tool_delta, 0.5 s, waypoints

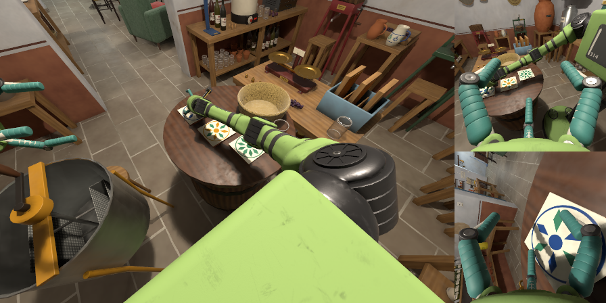R -195 545 678, -43 49 76, 87 44 21, 102. L -305 193 197, 93 10 36, 36 -42 -83, 102. Camera 597, 0 83 55, 100 0 0

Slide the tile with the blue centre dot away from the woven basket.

R495507511500500500499 L500500500
